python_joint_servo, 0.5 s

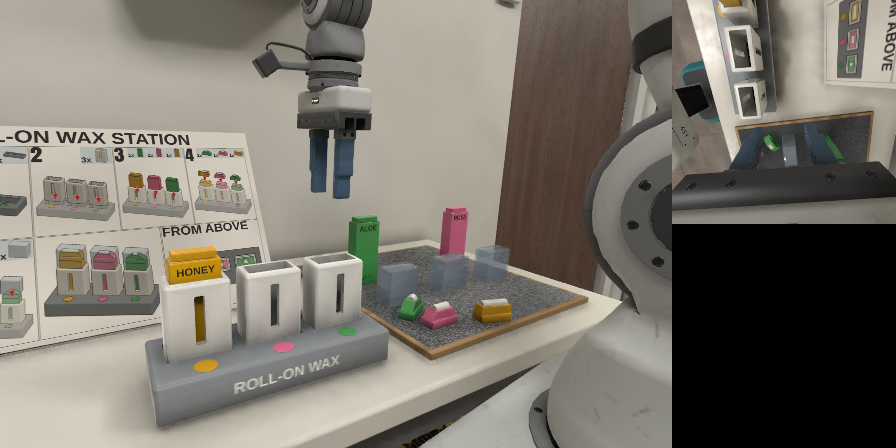R joints 3 5 124 1 51 -86, 446 -21 199, 1 1 -100, 99 -14 1, 50. Torso joints 480. Camera 27 303 261, 76 -61 -21, -62 -78 3
arm.servo_j([0.059, 0.088, 2.162, 0.012, 0.884, -1.497])
arm.gripper.move(0.050)
torso.move(0.480)

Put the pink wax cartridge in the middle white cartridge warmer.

arm.servo_j([0.305, 0.168, 2.060, 0.003, 0.910, -1.747])
